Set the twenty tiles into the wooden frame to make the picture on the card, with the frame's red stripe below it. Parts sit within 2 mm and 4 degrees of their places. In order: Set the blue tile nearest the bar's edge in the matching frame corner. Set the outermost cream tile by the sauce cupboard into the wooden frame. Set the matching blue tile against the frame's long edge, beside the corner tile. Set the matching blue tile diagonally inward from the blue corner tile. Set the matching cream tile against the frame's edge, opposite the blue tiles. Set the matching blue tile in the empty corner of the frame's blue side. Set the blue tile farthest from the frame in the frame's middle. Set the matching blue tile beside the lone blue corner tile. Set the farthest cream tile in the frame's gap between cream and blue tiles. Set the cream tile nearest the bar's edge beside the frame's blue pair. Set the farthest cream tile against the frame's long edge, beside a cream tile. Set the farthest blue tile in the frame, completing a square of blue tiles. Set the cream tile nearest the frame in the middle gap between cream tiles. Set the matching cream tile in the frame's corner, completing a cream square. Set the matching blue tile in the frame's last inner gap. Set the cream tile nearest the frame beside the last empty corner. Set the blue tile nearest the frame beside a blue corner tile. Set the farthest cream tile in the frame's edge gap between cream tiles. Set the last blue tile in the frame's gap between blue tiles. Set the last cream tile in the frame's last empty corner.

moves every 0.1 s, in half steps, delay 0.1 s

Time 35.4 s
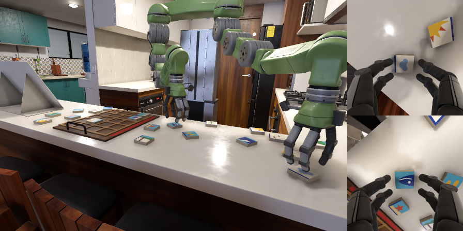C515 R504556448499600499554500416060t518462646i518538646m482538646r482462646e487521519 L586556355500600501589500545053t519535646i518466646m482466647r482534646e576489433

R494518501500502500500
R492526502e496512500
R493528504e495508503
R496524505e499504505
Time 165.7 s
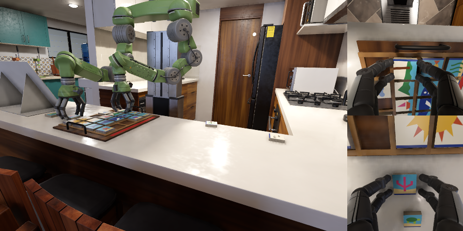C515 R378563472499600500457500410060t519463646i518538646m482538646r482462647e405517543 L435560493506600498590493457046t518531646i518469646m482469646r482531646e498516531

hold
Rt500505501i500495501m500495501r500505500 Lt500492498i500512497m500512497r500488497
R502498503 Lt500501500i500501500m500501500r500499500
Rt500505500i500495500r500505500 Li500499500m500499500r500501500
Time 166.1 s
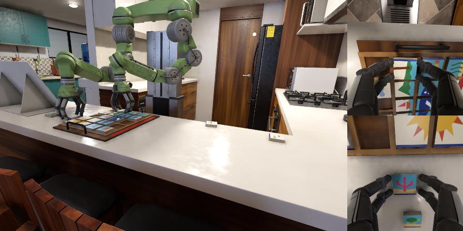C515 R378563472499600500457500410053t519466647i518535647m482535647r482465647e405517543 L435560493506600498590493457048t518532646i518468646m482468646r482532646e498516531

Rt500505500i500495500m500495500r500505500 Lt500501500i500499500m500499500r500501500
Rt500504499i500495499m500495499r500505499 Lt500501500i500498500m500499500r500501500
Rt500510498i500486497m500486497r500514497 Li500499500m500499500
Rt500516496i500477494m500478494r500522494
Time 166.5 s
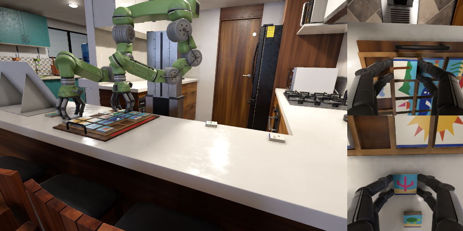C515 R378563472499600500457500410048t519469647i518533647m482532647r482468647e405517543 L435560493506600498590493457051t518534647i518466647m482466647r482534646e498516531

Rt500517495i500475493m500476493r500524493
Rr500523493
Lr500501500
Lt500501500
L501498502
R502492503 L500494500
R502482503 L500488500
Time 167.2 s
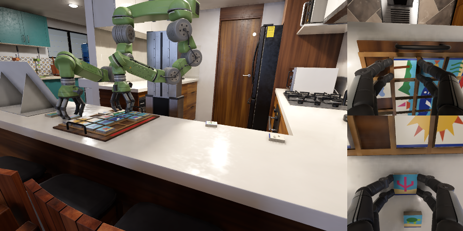C515 R378563472499600500457500410046t519470646i518532646m482531646r482469646e405517543 L435560493506600498590493457052t518534647i518466647m482466647r482534646e498516531

R505468501 L507482493
R506454499500496500500e500488496 L519474481501500502500e506478499
R511454495500486500500e499492491 L541476459502500503500e516476500
R520470490500474500500 L564484433503500505500
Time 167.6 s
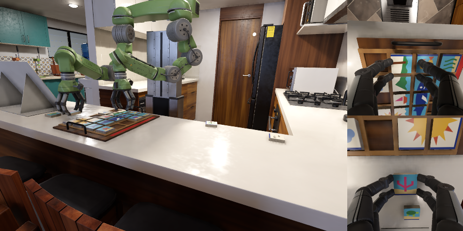C515 R379555472499600499460499408046t519470646i518532646m482531646r482469646e405514542 L439555489505600499590495457052t518535647i518466647m482466647r482534646e499512531

R530488484503460501500 L585494413501500506500
R541496479503448501500 L594498405501500506500
R546498476500438500500 L600500406503498505500
R549498477500434500500 L601500408
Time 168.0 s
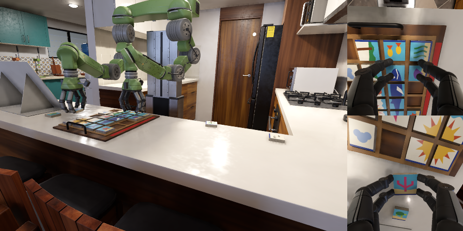C515 R387554467499600500494500400046t519470646i518532646m482531646r482469646e408512539 L457555470500600502590501457052t518535647i518466647m482466647r482534646e503512530

R551498476500432500500 L601500412
R551498476499430498500 L602500417
R553498475499430498500 L605498422
R551496476498430501500 L607496425
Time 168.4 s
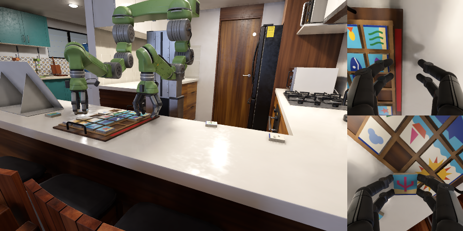C515 R397554462499600500543500410046t519470646i518532646m482531646r482469646e411510536 L478555453499600502590502457052t518535647i518466647m482466647r482534646e504510523

R550496474498430501500e511496491 L610496431e510484459
R550498474499430498500 L611498432e514484454
R550498474500430500500 L613498436e519486451
R550500474500430500500 L615498439
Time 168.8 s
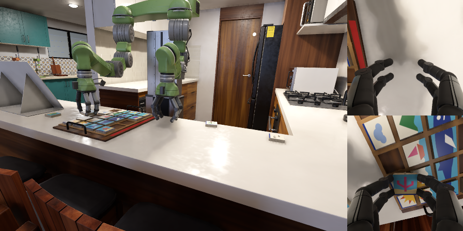C515 R408554456499600499581500441046t519470646i518532646m482531646r482469646e415507531 L500555438499600502590502457052t518535647i518466647m482466647r482534646e507507514

R548500475500430500500 L617500445
R548498475499430498500 L617500450497498499500
R548496475499430498500 L619498453
R548496475497432499500 L622496458
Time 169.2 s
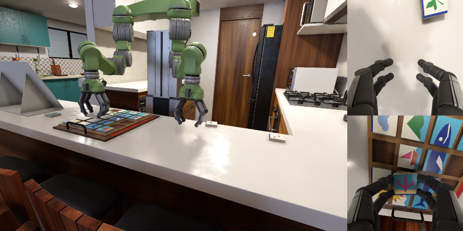C515 R418554450500600499599500488046t519470646i518532646m482531646r482469646e419504527 L525555427498600502591502458052t518535647i518466647m482466647r482534646e514505503

R549496477497430499500 L623494463
R549496477500430500500 L620494467
R549496477500430500500 L625494471
R549496477497430499500 L631496476
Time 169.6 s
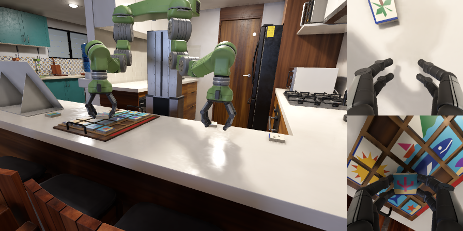C515 R429554444500600499593500537046t519470646i518532646m482531646r482469646e423499521 L550555420498600502591502458052t518535647i518466647m482466647r482534646e525500493

R549498477495432499500 L634498482
R549498477491432501500 L636496485
R548500478488436503500 L636496489498498497500
R541500482488444503500 L635498495
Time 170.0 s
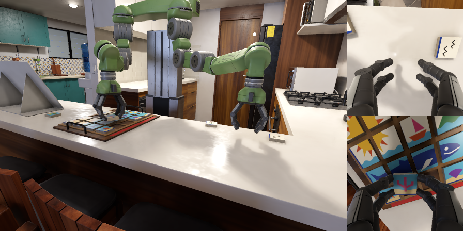C515 R439554439501600495564504576046t519470646i518532646m482531646r482469646e428497519 L578555416499600502591502459052t518535647i518466647m482466647r482534646e540493483

R532498487488456503500 L621500499
R521496492489470502500 L600500500
R510498496493482500500 L568502501
R502498499 L532500502
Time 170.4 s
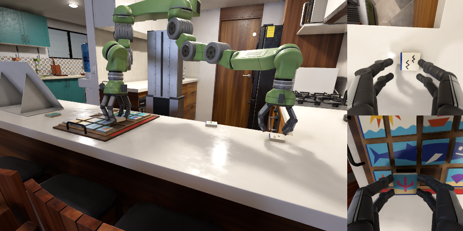C515 R445554436501599488544510589046t519470646i518532646m482531646r482469646e430498519 L600556416499600502591502459052t518535647i518466647m482466647r482534646e553484478

R498500504497498499500 L508498502e507502496
R498498504
hold
Re503456493 L497496502
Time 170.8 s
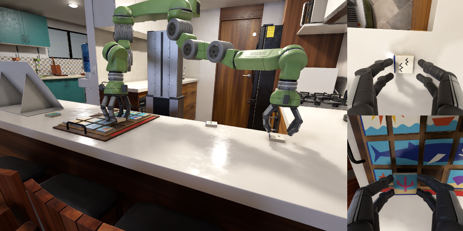C515 R444554436502599487543511589046t519470646i518532646m482531646r482469646e430499520 L601556415500600501591501459052t518535647i518466647m482466647r482534646e554485477

R500500504
L498498504
hold
R496498505 L495496508
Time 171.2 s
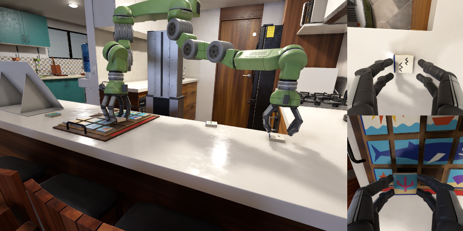C515 R445554436502599487543511589046t519470646i518532646m482531646r482469646e430499520 L601557415500600501591501459052t518535647i518466647m482466647r482534646e554485477

L494494509
hold
L498496504
hold
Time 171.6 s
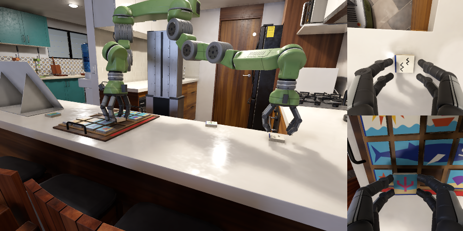C515 R444554436502599487543511589046t519470646i518532646m482531646r482469646e430499520 L600556416500600501591500459052t518535647i518466647m482466647r482534646e553486478

Re501508495 Lt500501500i500498500m500498500r500501500e502508496
R500506504501500502500 L498504504t500503500i500496500m500496500r500504500
R500514507 L496514505t500503500
R501516506501500502500 L496520505
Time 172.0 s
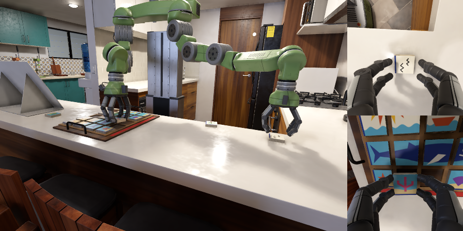C515 R444555436501599488543511590046t519470646i518532646m482531646r482469646e430501520 L600558416500600501591500459058t518537647i518463647m482463646r482537646e553488478

R500520507 L495526508
R499516503 L497522507
R498512504 L499516505
R497506507 L500506504
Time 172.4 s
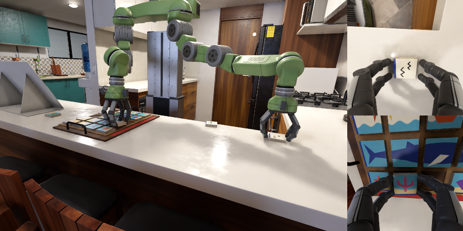C515 R444559436500599488543510590046t519470646i518532646m482531646r482469646e430502520 L600563416500600501591501459059t518538646i518462647m482462646r482538646e553489478

R495500510 L499502505
R496502509504500502500
R499504503510500505500
R501504502510500505500
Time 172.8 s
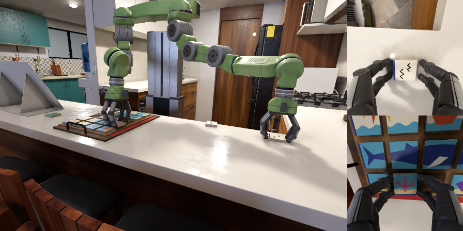C515 R444560437499600491543508590046t519469646i518531646m482531646r482469646e431500518 L600564416500600501591500459059t518538646i518462647m482462646r482538646e553490478

hold
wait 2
R499500503
R498498501497500499500 L498496504
hold
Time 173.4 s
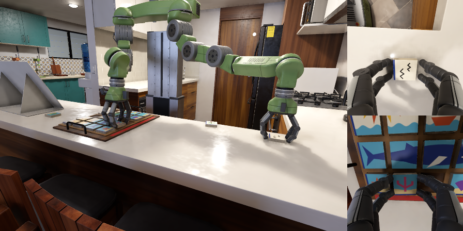C515 R444560437498600494543506590046t519469646i518531646m482531646r482469646e431499517 L600564416500600501591501459059t518538646i518462647m482462646r482538646e553490478

R498500504499500498500
hold
hold
Rt500512497i500482496m500483496r500517496 L496496505t500497500i500503500m500503500r500497500
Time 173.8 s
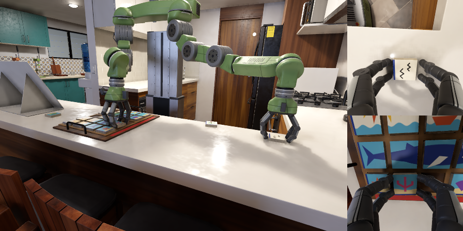C515 R444560437499600493543507590046t519469646i518531646m482531646r482469646e431499517 L600564416500600501591501459059t518538646i518462647m482462646r482538646e553490478

Rt500504499i500494499m500494499r500506499 Lt500495500i500505500m500505500r500495500
Rt500499500i500501500m500501500r500499500 L496494505t500495500i500505500
Rt500499500r500499500 Lt500495500i500505500m500505500r500495500
Rt500499500i500502500m500502500r500499500 Lt500495500i500505500m500505500r500495500
